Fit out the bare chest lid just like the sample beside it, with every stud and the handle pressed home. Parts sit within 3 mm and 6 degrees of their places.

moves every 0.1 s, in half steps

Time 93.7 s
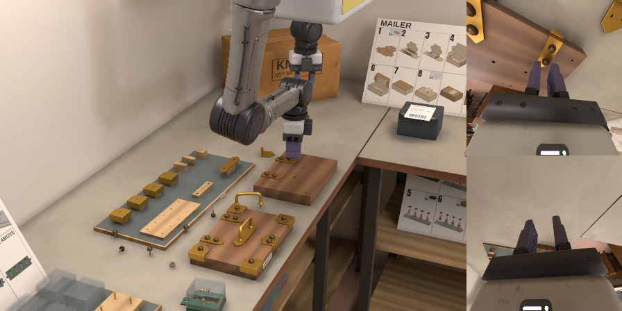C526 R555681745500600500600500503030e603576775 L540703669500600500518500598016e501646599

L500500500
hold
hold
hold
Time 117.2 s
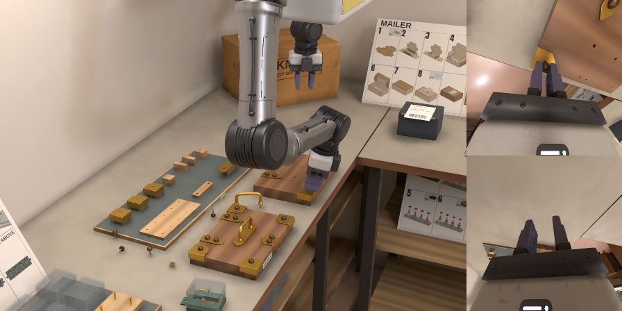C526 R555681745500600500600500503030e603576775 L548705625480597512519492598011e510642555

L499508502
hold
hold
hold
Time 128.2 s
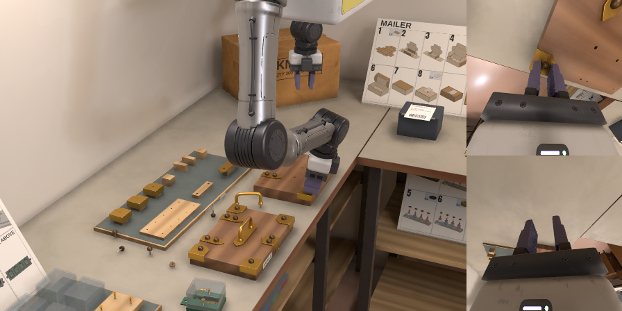C526 R555681745500600500600500503030e603576775 L547706625481597513519491598016e510642555

L498488499495500495500
L498484499493500488500
L498484499489500480500
L496486499485500478500
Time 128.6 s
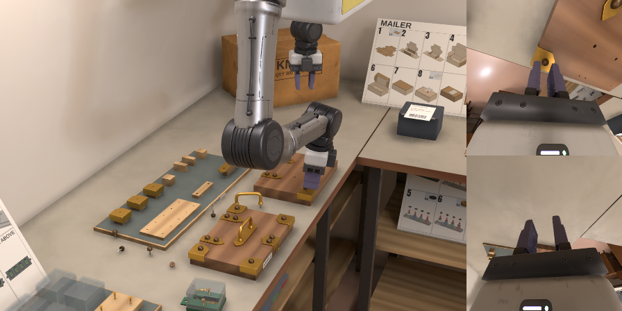C526 R555681745500600500600500503030e603576775 L547703625492599506518496598016e508642554

L496490499486500482500
L498494499491500487500
L502496499496500493500
hold
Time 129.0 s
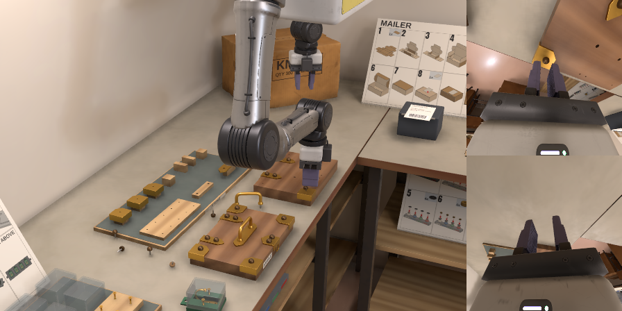C526 R555681745500600500600500503030e603576775 L547701624500600500518500598016e506642555

L500500500
L500500500500500500484
hold
hold
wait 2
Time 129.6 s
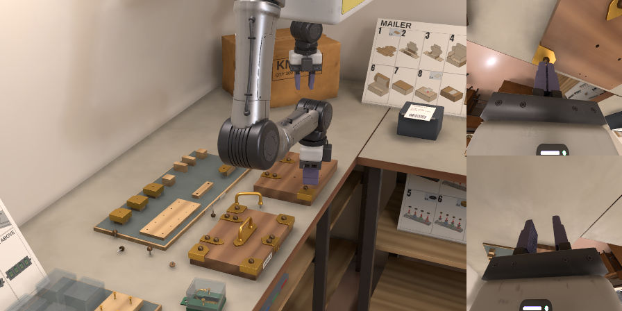C526 R555681745500600500600500503030e603576775 L547701624500600500518500598000e506642555

hold
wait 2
L499502502
L499506502
L499510502
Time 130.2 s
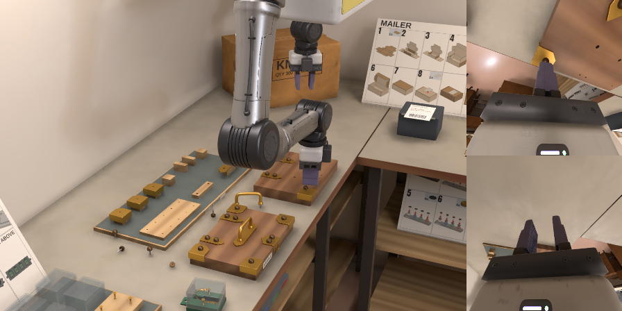C526 R555681745500600500600500503030e603576775 L547702625500600500518500598000e506642555

L500512500
L500514500
L500514500
L501516498
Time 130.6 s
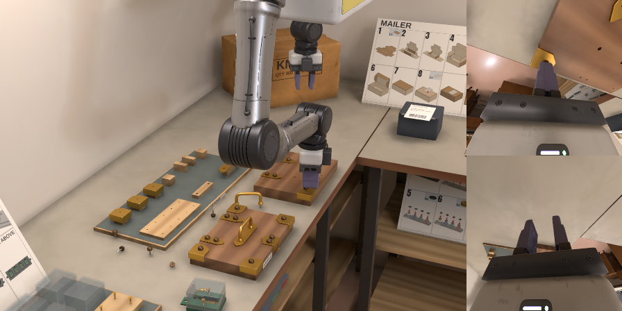C526 R555681745500600500600500503030e603576775 L547704625500600501518499598000e506642556

L499520498
L497520497
L494516498
L494516498
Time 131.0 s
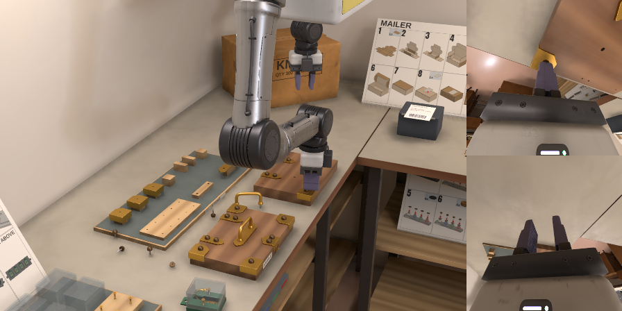C526 R555681745500600500600500503030e603576775 L548705625500600501518499598000e506642556

hold
hold
L494516500
hold
hold
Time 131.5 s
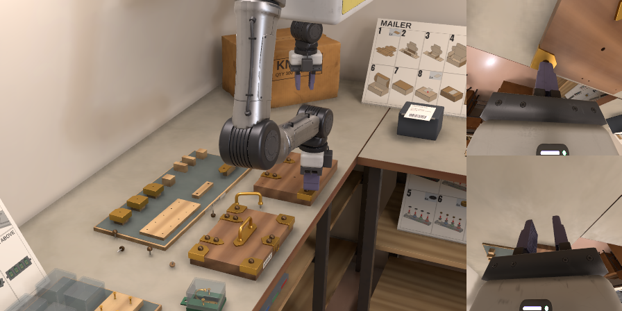C526 R555682745500600500600500503030e603576775 L548705625500600501518499598000e506642556

hold
L494508500
L494498500
L490482499500496500500
L486468498500490500540
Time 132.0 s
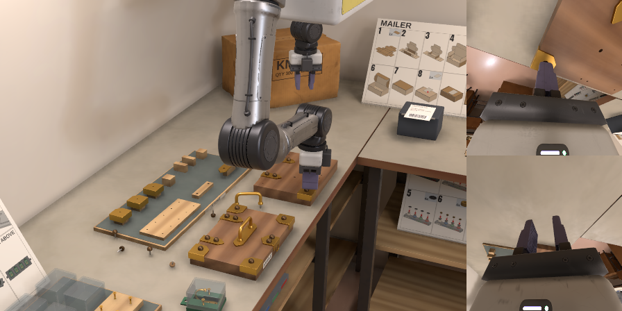C526 R555681746500600500600500503030e603576775 L546704625500600501517499599000e506642555

L469468500500474500540
L448478503500458500540
L431490505500444500540
L423498503500436500540
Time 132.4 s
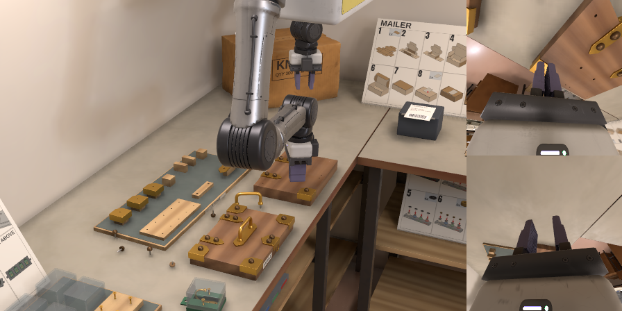C526 R555681745500600500600500503030e603576775 L536699625500600500489500599009e505640551

L420500506500432500540
L416500507500432500534
L413500508500430500500
L416500505499430502500
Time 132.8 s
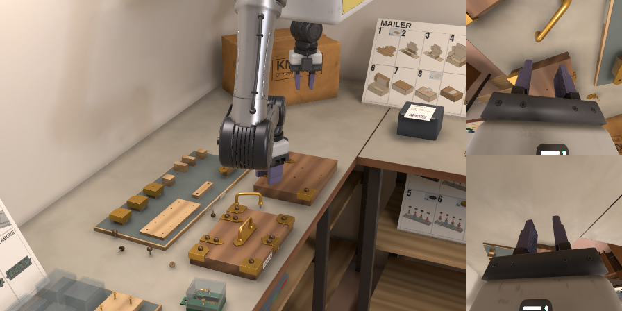C526 R555681745500600500600500503030e603576775 L519699627500600500441500581045e505639547

L418500503499432502500
L418500505500432500500
L416498505500432500500
L415498502500432500500
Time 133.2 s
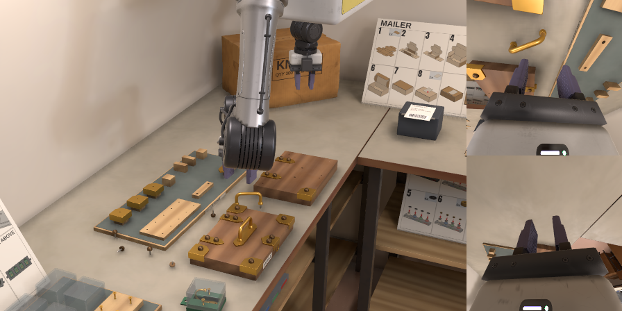C526 R555681745500600500600500503030e603576775 L501699628500600500409500542052e506639547

L415500502499430502500
L415502502499430502500
L418502505500432500500
L416502505500432500500
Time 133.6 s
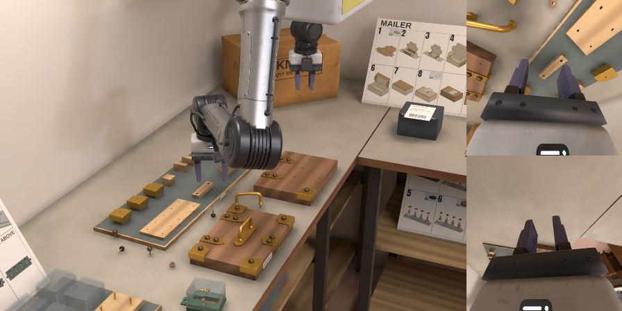C526 R555681745500600500600500503030e603576775 L483699628500600500400500492052e507641551

L415502509499430502500
L415502509499430502500
L416502507500432500500
L417502503500432500500
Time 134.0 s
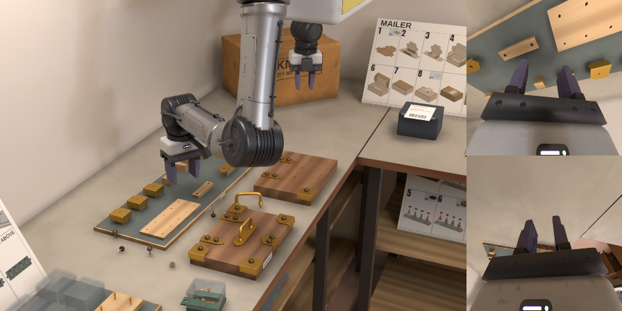C526 R555681745500600500600500503030e603576775 L465699630500600500418500443052e507644561

L421500502499434502500
L429498504499440502500
L447498505499456502500
L466498504500472500500
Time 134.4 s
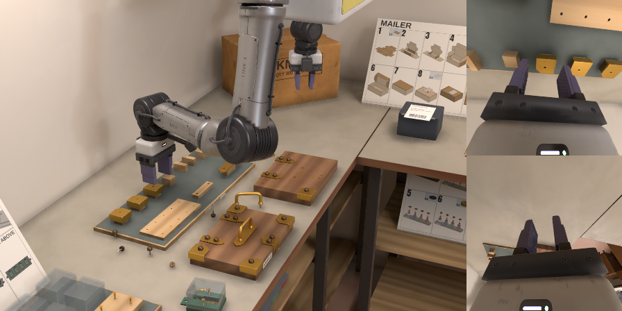C526 R555681746500600500600500503030e603576775 L450699631500600500449500414052e505646571

L485500500
L494500500500496500500
hold
hold
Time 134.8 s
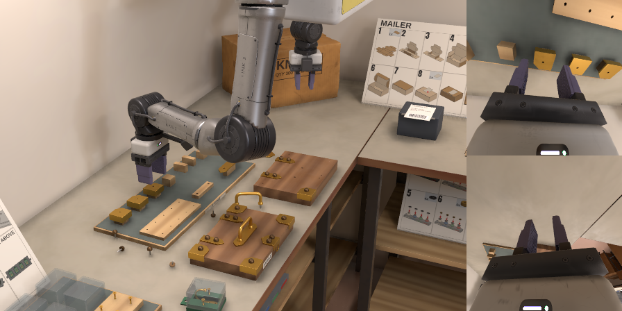C526 R555681745500600500600500503030e603576775 L447699631500600500454500411052e504646573

hold
L499498502
hold
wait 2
L500506500
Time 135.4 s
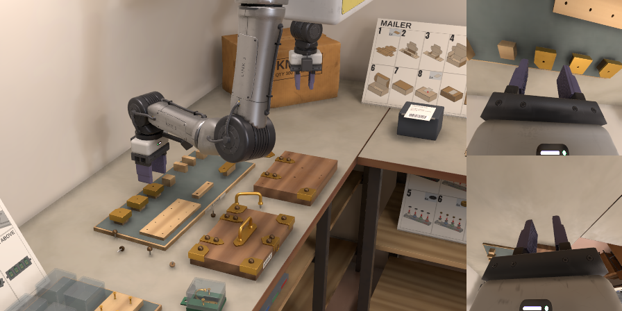C526 R555681745500600500600500503030e603576775 L447699631500600500454500411052e504646573

L500514500
L500522500
L502528501
L502528501
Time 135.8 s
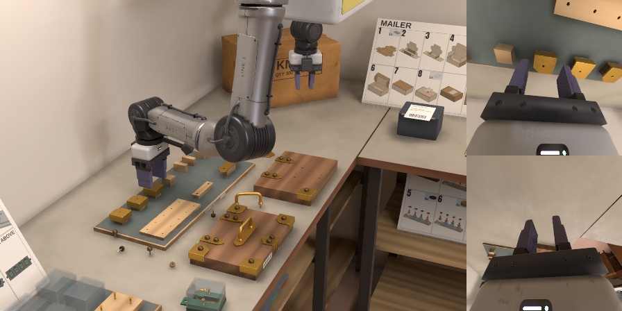C526 R555681745500600500600500503030e603576775 L447703631500600500454500411052e504647574

L500522500
L500512500
L500506500
L500504500
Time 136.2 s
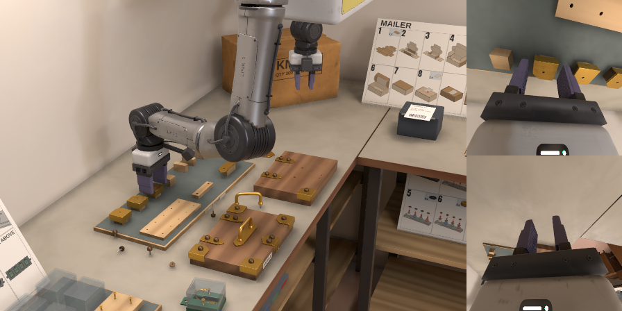C526 R555681745500600500600500503030e603576775 L447706631500600500454500411052e504647574

hold
hold
L500498500500500500478
hold
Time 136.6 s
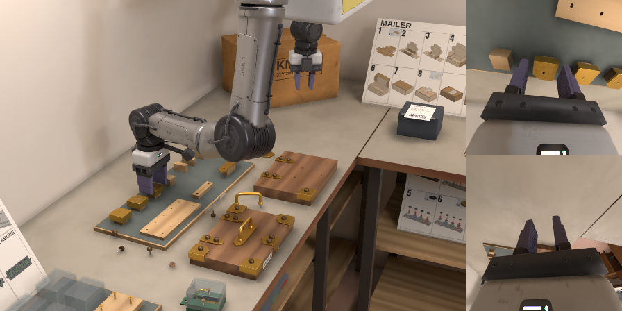C526 R555681745500600500600500503030e603576775 L447706631500600500454500411052e504647574

L500500500
hold
hold
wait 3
L500492500499500502490
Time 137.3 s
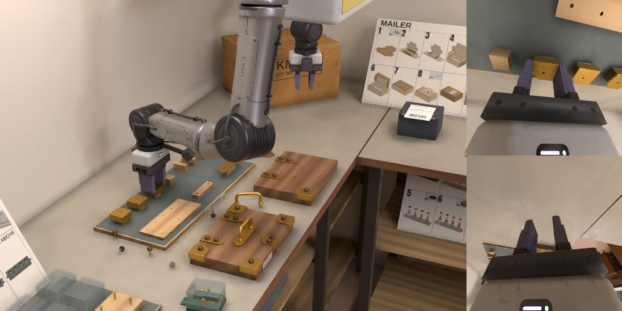C526 R555681745500600500600500503030e603576775 L447706631500600500454500411037e504647574

L502484501
L506472502500504500500
L514464502501510498500
L539470502498524499500
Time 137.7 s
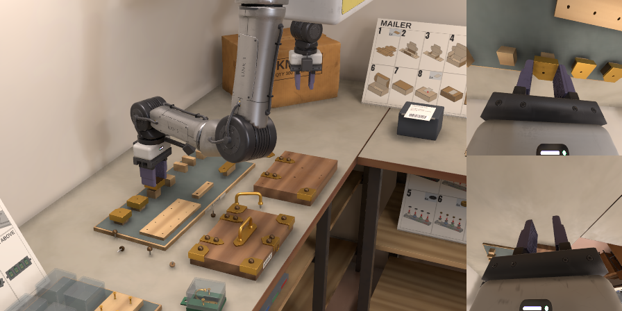C526 R555681745500600500600500503030e603576775 L449701632500600500451500413037e505646573

L565484503498540499500
L587498506500556500500
L599504509501564498500
L603506510501568498500
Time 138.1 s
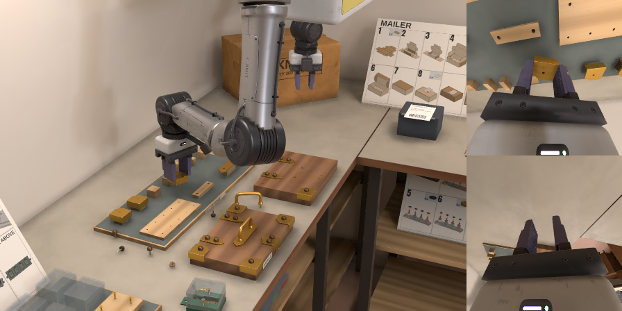C526 R555681745500600500600500503030e603576775 L466699633499600499422499437037e510645564

L605506511501568498500
L605508511500568500500
L606508513500568500500
L604506515501568498500
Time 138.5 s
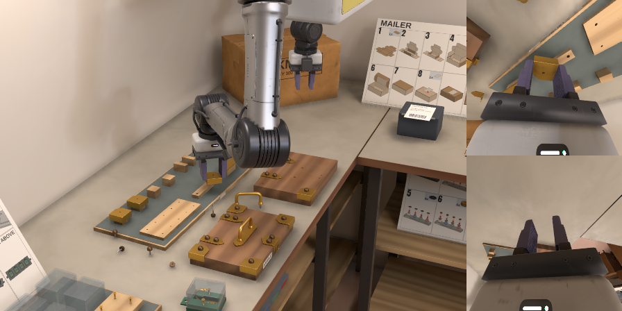C526 R555681745500600500600500503030e603576775 L489701635499600499401499483037e512643558

L604504515501568498500
L598506511501564498500
L593506508500560500500
L569504506500544500500
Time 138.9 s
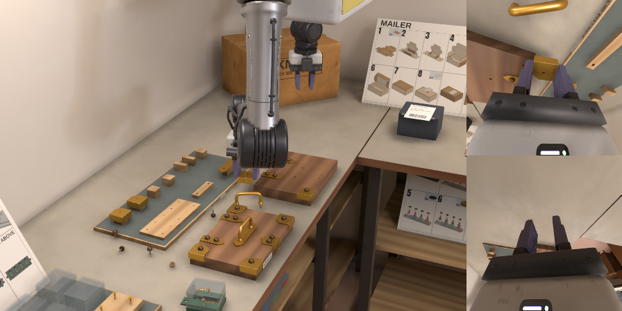C526 R555681745500600500600500503030e603576775 L510702637499600500405499531037e512643557

L545502503501528498500
L520502503501514498500
hold
hold
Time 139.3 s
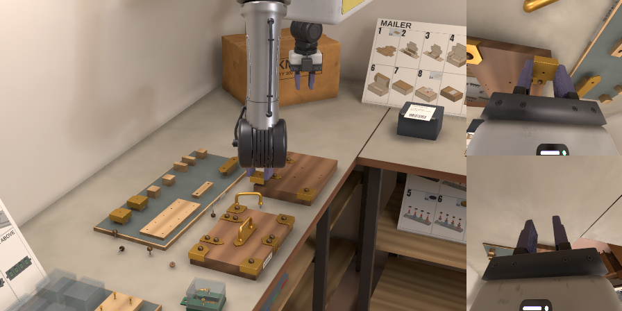C526 R555681745500600500600500503030e603576775 L516703638500600500410500543037e513643557

hold
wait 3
L502504499
L504510499
L506518500
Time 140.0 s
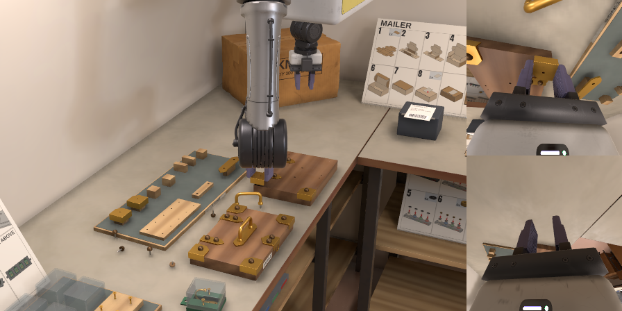C526 R555681745500600500600500503030e603576775 L516704638500600500410500543037e513643557

L506520500502498501500
L504518501
L504512501
L501506502
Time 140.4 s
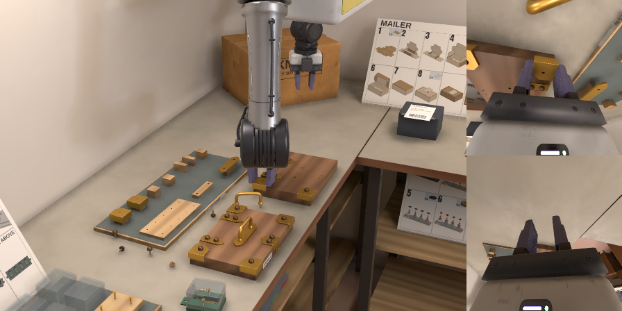C526 R555681745500600500600500503030e603576775 L517707638500600501409499542037e514643558

L502502501500500500514
L502500501500500500508
L500500500
hold
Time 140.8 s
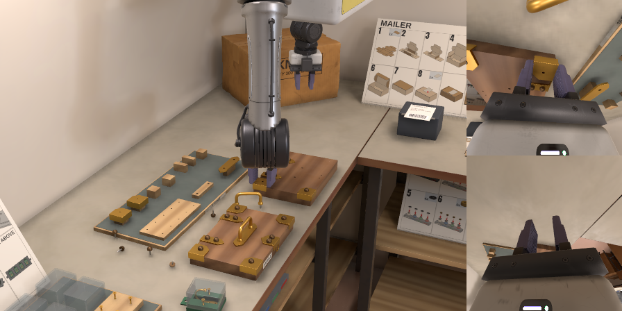C526 R555681745500600500600500503030e603576775 L517708638499600501409499542039e514643558

L500500500
hold
hold
hold
L500492500
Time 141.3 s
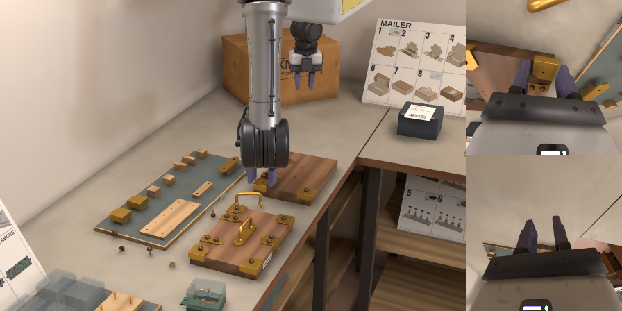C526 R555681745500600500600500503030e603576775 L517707638500600501409499542045e514643558

L500484500
L500470500
L496460499500500500481
L485464486
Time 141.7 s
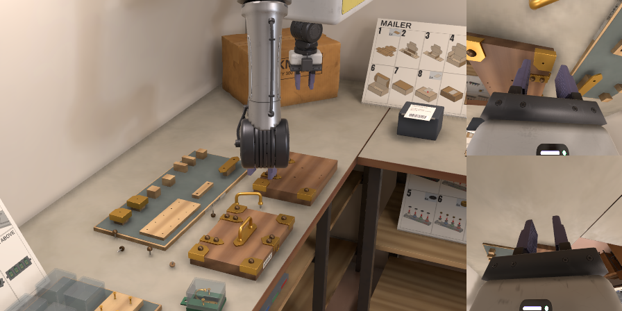C526 R555681745500600500600500503030e603576775 L517701638500600501409499542045e514643557

L469474467
L452490446
L438502430
L430506422
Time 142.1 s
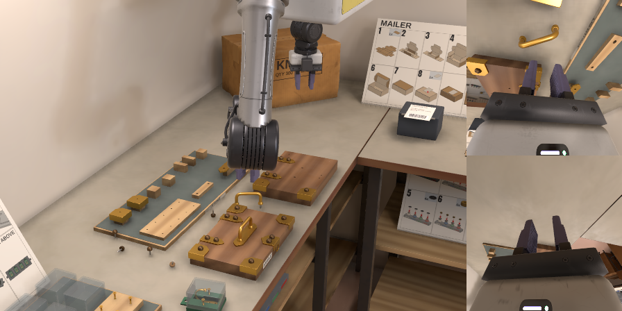C526 R555681745500600500600500503030e603576775 L506699626500600501409499542026e507639547

L425506423498502499500
L427508425
L429508425
L431508424
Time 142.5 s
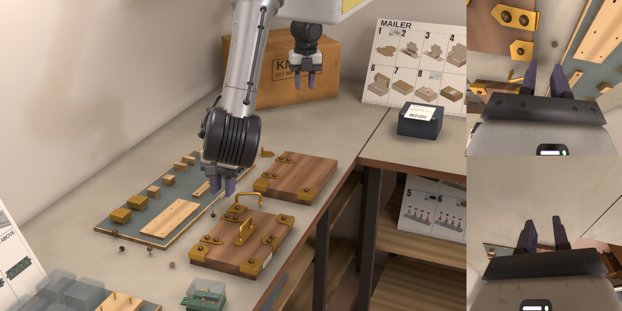C526 R555681745500600500600500503030e603576775 L491700610500600500410500543026e497630534

L430506422
L429506424
L427508423
L428508421
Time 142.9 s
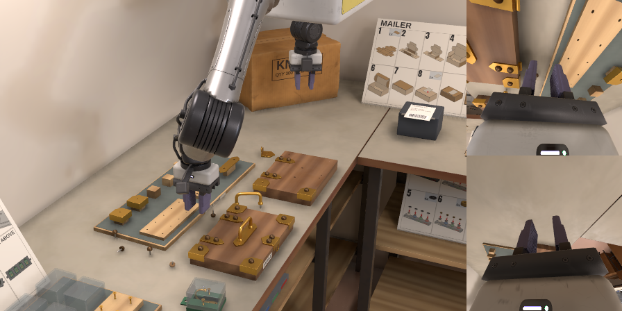C526 R555681745500600500600500503030e603576775 L475702593500600500410500543026e488618523

L426506419
L428506419500502500500
L430506422
L432508426
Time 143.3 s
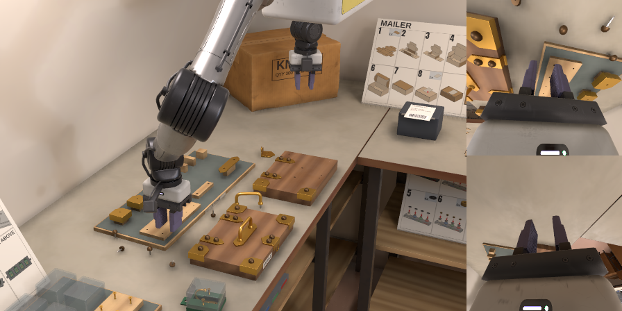C526 R555681745500600500600500503030e603576775 L460703576500600500410500544026e481607517

L439508432
L459508452
L476506473
L490504491
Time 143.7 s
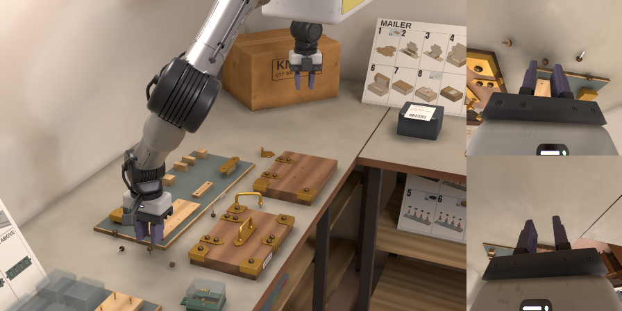C526 R555681745500600500600500503030e603576775 L452705567500600500410500544026e478602515

hold
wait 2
L500498500
hold
L500500500
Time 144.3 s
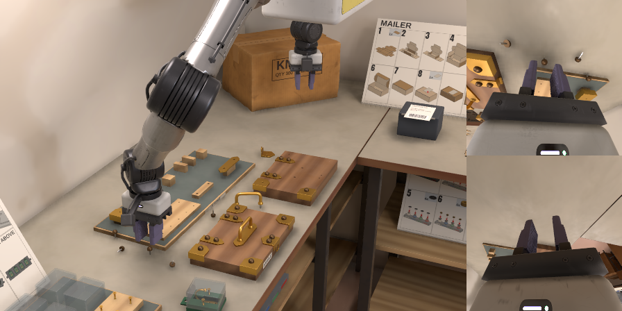C526 R555681745500600500600500503030e603576775 L451705567500600500410500544026e477601515

hold
hold
hold
L500504500
L499510502
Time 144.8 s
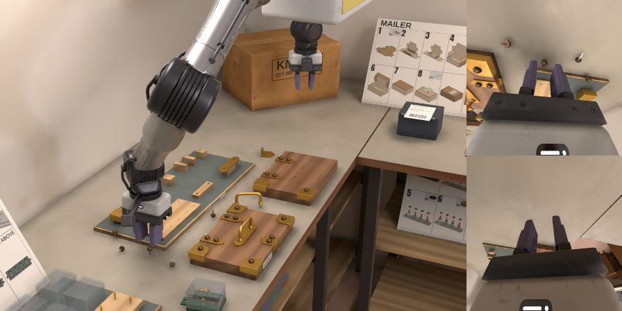C526 R555681745500600500600500503030e603576775 L452705567500600500410500544026e477602515

L499520502
L499526502
L500526500
L498520499
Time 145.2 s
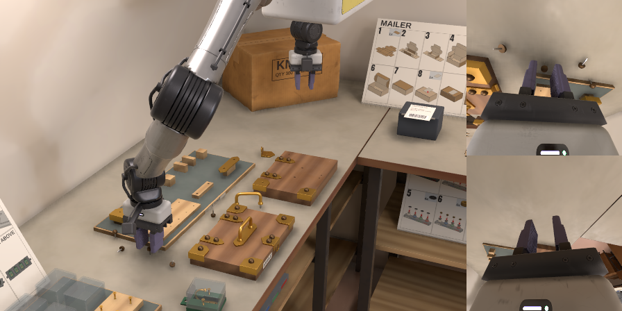C526 R555681745500600500600500503030e603576775 L452711567500600500410500544026e478606517

L498512499
L498506499
hold
L500502500
L500500500500500500481
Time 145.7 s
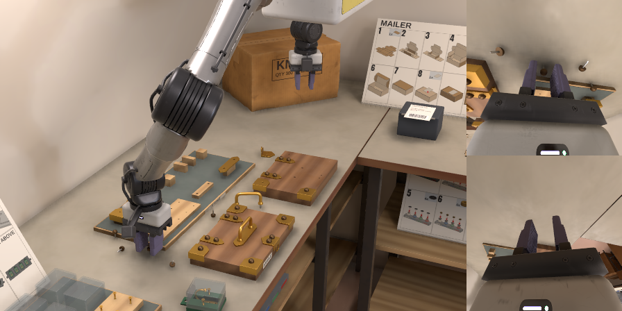C526 R555681745500600500600500503030e603576775 L451712567500600500410500544026e479607518

L500500500
hold
hold
hold
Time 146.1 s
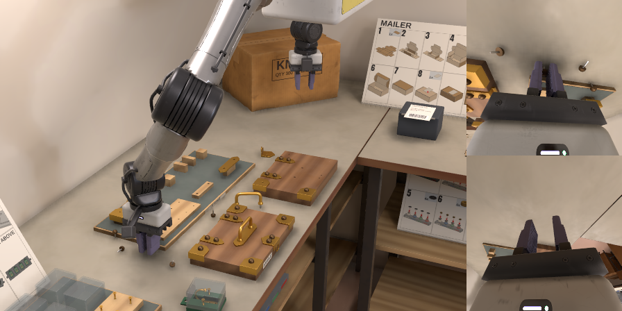C526 R555681745500600500600500503030e603576775 L451712567500600500410500544011e479607518

hold
hold
L500500500500500500490
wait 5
L500492500
L502482501
L508472508
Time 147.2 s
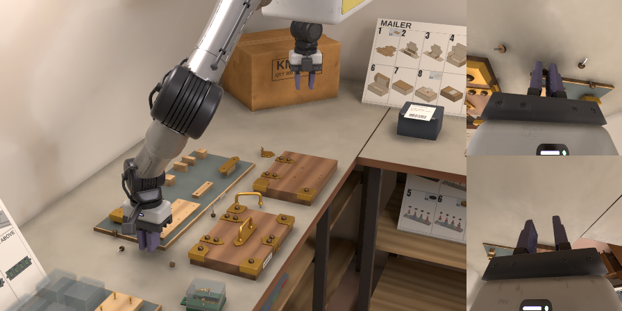C526 R555681745500600500600500503030e603576775 L452709568500600500410500544010e478606517

L520468520
L541472542
L560478561
L571484575
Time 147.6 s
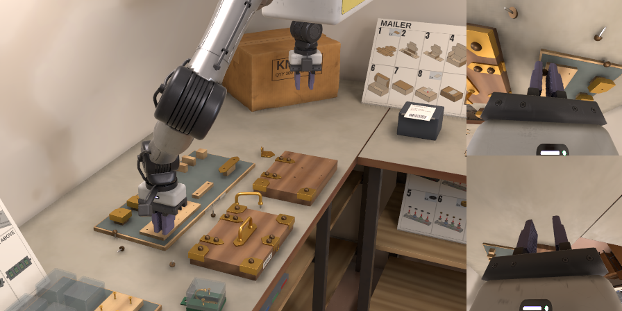C526 R555681745500600500600500503030e603576775 L461704578500600500410500544010e480606516

L572488579
L570492578
L570492578e539554531
L573490577
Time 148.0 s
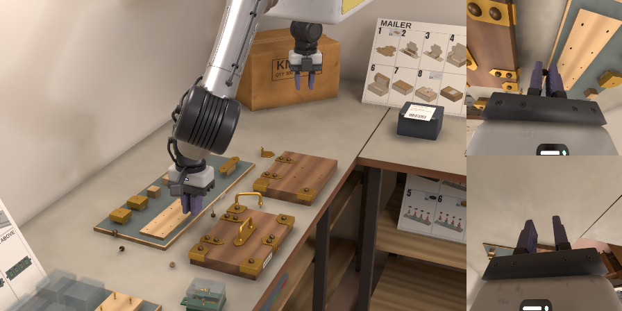C526 R555681745500600500600500503030e603576775 L476701594500600500410500544010e487616522

L574488579
L576486580
L576484580
L575486576500498500500
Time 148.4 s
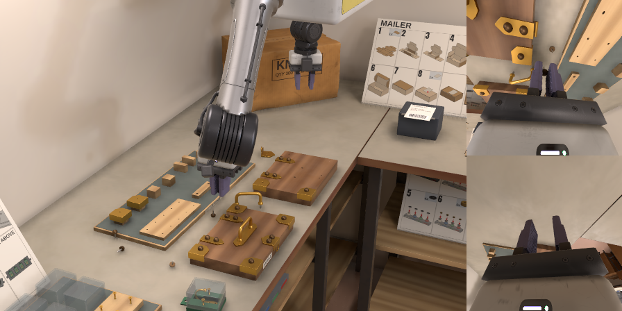C526 R555681745500600500600500503030e603576775 L493698611500600500410500544010e496627531

L575488576
L573488575
L569488576
L567490575
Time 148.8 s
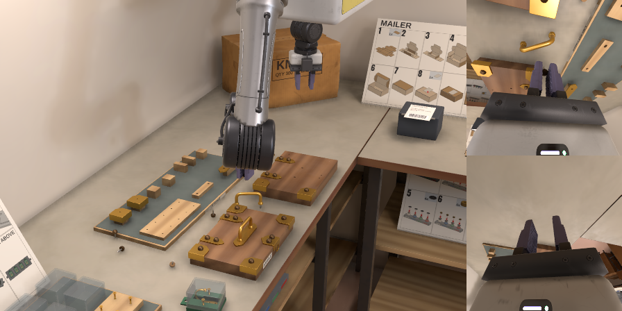C526 R555681745500600500600500503030e603576775 L508696627500600500410500543010e505637544

L564496571
L551510557
L533522540
L515526521
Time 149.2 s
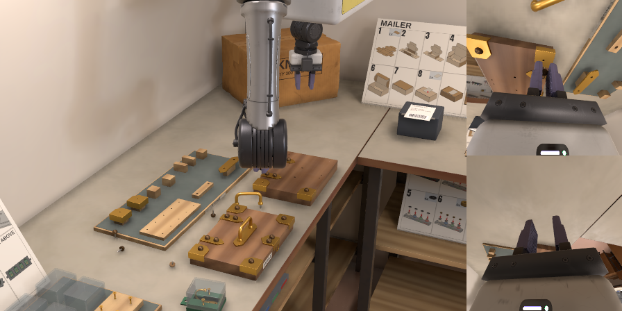C526 R555681745500600500600500503030e603576775 L518699638500600500410500543010e513643556

L505522505
L500512500
L500504500
hold
hold
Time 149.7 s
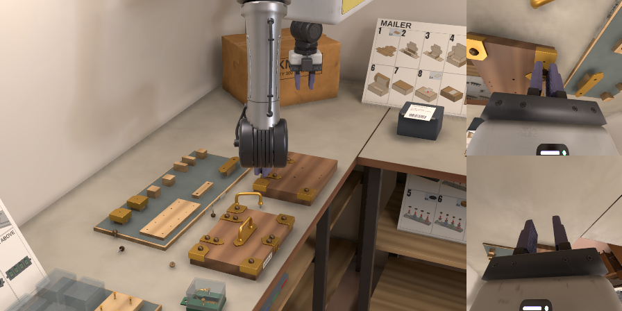C526 R555681745500600500600500503030e603576775 L518701638500600500410500543010e513643557

hold
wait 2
L500504500497500497500
L500508500495500495500
L500512500495500495500
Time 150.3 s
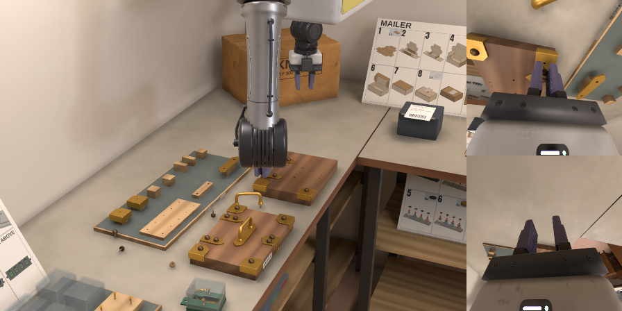C526 R555681745500600500600500503030e603576775 L518702638502600498410503543010e513643558

L500516500495500495500
L500518500
L499516502
L498514499
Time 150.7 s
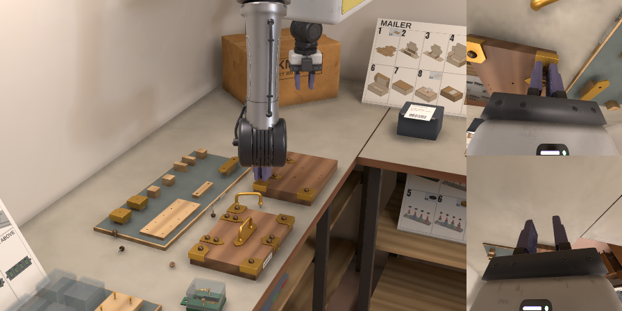C526 R555681745500600500600500503030e603576775 L518705638504600496410506543010e513644560

L500512500
hold
hold
L500502500
hold
hold
L499502502
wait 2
L499504502
